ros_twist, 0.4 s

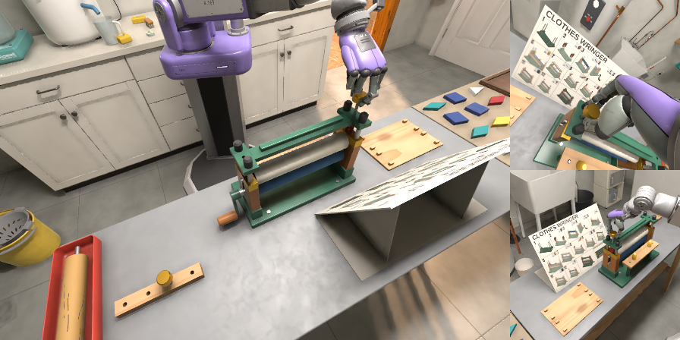R 524 472 276, -1 2 -100, 95 32 -1, 24, tips 16 26 122, 24 65 123, 7 65 123, -8 28 65, -17 31 56. Base. Camera 991 240 586, -65 -4 -76, 2 100 -7

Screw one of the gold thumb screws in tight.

twist: {linear: {x: -0.001, y: -0.001, z: -0.001}, angular: {x: -0.01, y: -0.01, z: -0.75}}
gripper: {position: 0.009}
thumb: {thumb_x: 0.000, thumb_y: 0.000, thumb_z: 0.000}
index: {index_x: 0.000, index_y: 0.000, index_z: 0.000}
middle: {middle_x: 0.000, middle_y: 0.000, middle_z: 0.000}
ring: {ring_x: 0.000, ring_y: 0.000, ring_z: 0.000}
little: {little_x: 0.000, little_y: 0.000, little_z: 0.000}
cmd_vel: {linear: {x: 0.000, y: 0.000}, angular: {z: 0.000}}
